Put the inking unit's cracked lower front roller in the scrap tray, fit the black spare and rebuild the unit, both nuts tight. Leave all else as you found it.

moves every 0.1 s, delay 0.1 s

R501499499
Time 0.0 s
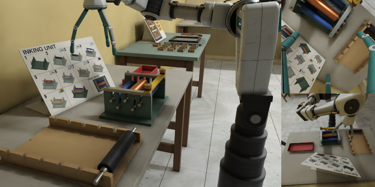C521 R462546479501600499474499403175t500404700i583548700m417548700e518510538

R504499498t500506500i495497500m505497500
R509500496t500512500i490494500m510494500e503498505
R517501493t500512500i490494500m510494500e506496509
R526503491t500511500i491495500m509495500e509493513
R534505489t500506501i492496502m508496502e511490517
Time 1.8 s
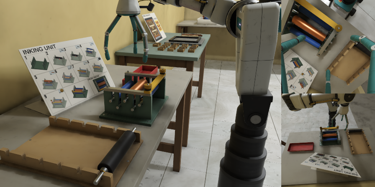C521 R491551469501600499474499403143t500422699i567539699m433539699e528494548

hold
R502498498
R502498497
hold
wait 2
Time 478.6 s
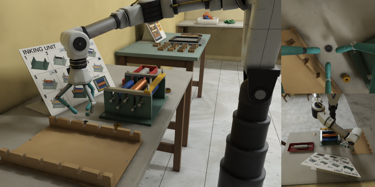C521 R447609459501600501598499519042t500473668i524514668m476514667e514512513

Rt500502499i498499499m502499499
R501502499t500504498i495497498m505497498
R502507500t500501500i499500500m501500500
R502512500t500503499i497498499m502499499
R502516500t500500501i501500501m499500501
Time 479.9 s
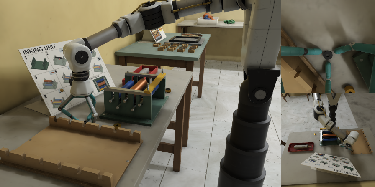C521 R447621459500600501598499519036t500476667i521512667m479512667e514518511

Rt500499501
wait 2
Rt500504501i496498500m504497500
hold
Rt500504501i496498500m504498500
Rt500504501i496498500m504498500
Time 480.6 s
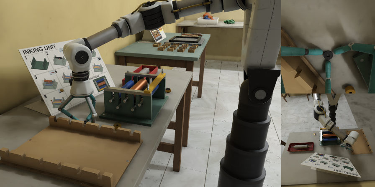C521 R447621459500600501598500519028t500480667i518510667m482510667e514518510

Rt500504501i496498500m504498500
Rt500504501i496498500m504498500
Rt500504500i496498500m504498500
Rt500501500i498499499m502499499
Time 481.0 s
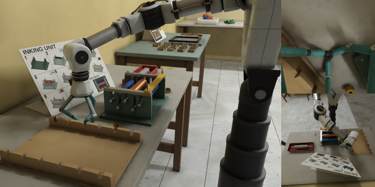C521 R447620459500600501598500519019t500485667i514508668m486508668e514518510

Rt500503498i496498497m504498497
Ri495497497
R501499500m504498498
R501495499
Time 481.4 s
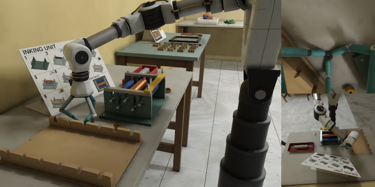C521 R447621459501600501598499519018t500485666i514508667m486508667e514518510

R501491499
R500489499i496498498
R500488500t500503499i496498498m505498498
R500488499
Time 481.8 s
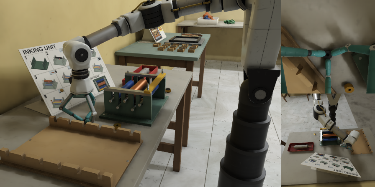C521 R447618459500600501598499519016t500486666i513507667m487507667e514516511

R501488499
R501488498m504497498
R501490498
hold
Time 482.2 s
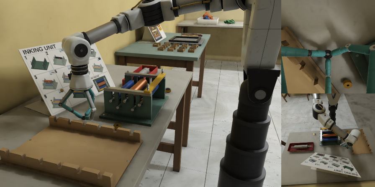C521 R447614459501600501598499519016t500486666i513507667m487507667e514514512

hold
hold
hold
hold
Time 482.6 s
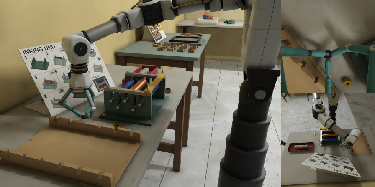C521 R447613459501600501598499519013t500487666i512506666m489506666e514514512

Ri496498499m504499499
Rt500502500m502499500
Rt500499503i501501503m500501503
Rt500502503i498499503m502499503
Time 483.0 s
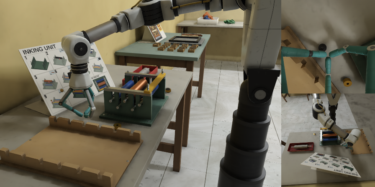C521 R447613459501600501598499519007t500490666i508505666m492504666e514514512

Rt500503502m503499502
Rt500505500i496498500m504497500
Rt500505500i495497500m505497500
Rt500502500i499499500m500499500
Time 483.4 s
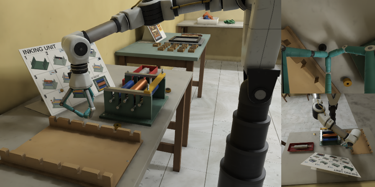C521 R447613459501600501598499519000t500494668i506503669m495503669e514514512

Rt500501499i498499499m502499499
R499499499t500496498i502502498m498502498
R498499498t500489499i509506499m491506499
R496500498t500485500i514508500m486508500
R495500499t500488500m487507500
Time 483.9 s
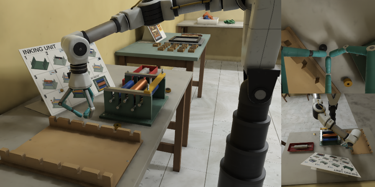C521 R446614459501600501598499519019t500483667i514508667m487508667e514514511

R494501499t500494500
R494501498t500498500
R495501497
R496500497
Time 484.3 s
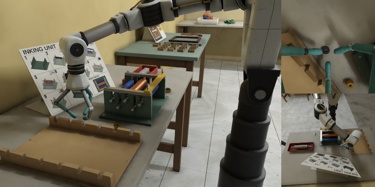C521 R444614459501600501598499519034t500477667i520511668m479512667e513515508

R497500498
hold
hold
R501499499
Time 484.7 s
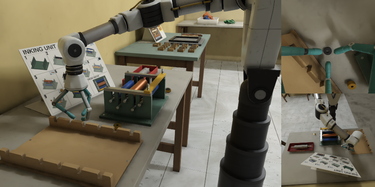C521 R443615458501600501598499519034t500477667i520511668m479512667e513516507

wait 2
R500500499
R500501499
R500504499
R500506499
R500508499
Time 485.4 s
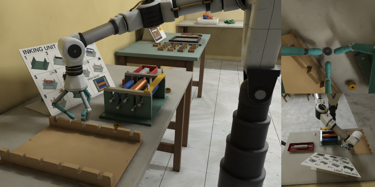C521 R443616458501600501598499519034t500477667i520511668m479512667e513517506

R501508498
R501508499
R501507499
R501506499
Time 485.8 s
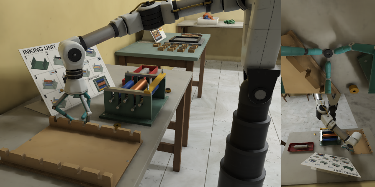C521 R443619458501600501598499519034t500477667i520511668m479512667e513519505

R502505499
R502504500
R501503500
hold
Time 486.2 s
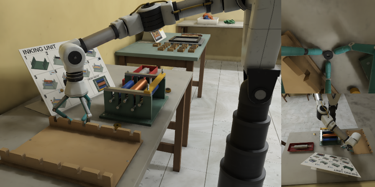C521 R443621458500600501598500519034t500477667i520511668m479512667e514519505

Rt500499501i501501500
hold
Rt500499502
hold
Rt500498503m500500501
hold
Rt500501502i498499500m502499500
Rt500504501i496497500m504497500
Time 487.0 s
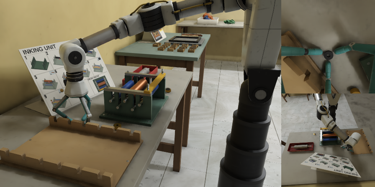C521 R442620458500600501598500519032t500478667i520512667m480511668e514519505

Rm504497500
Rt500504500i496497500m504498500
Rt500504501i496498500m505498500
Rt500504501i496498500m505498500
